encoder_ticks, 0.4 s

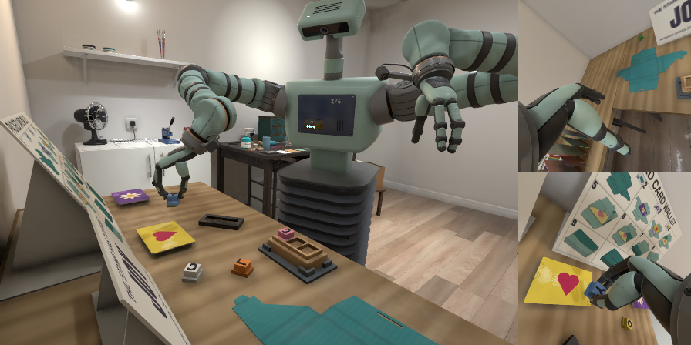R joints 100 45 -95 87 100 -108 153, 598 -186 95, -2 -2 -100, 59 -80 1, 19, tips 13 22 105, 18 53 106, 3 54 105. L joints 73 90 -42 135 111 -118 128, 440 291 241, 0 0 -100, -90 -43 0, 81, tips 13 10 103, 18 -89 104, 3 -90 105. Torso joints 205. Base. Camera 992 272 290, -84 -49 -24, -51 86 3
3186,2564,966,3037,3189,821,3794,19,13,22,105,18,53,106,3,54,105,2880,3067,1575,3585,3314,701,3502,81,13,10,103,18,-89,104,3,-90,105,205,0,0,2048

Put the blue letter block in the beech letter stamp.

3158,2548,1024,3118,3035,929,3562,5,13,29,103,18,48,105,3,52,105,2880,3067,1575,3585,3314,701,3502,81,13,10,103,18,-89,104,3,-90,105,205,0,0,2048
